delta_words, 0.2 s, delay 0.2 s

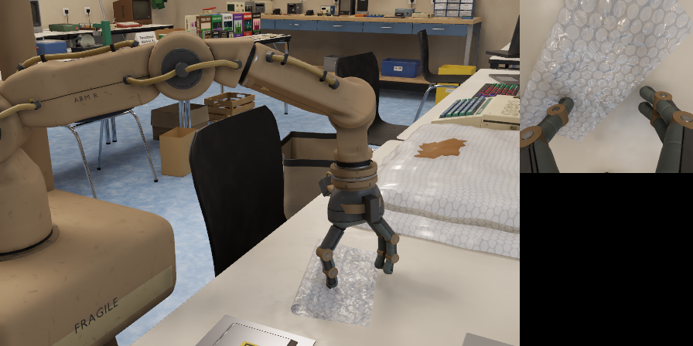R 135 361 647, 9 99 -4, 91 -7 41, 69, tips 0 -42 122, 10 41 123, -10 41 123. Camera 1122, 0 32 95, 100 0 0

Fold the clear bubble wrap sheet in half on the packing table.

R right 5 up 1 away 2 open 1t500499500i500501500m500501500
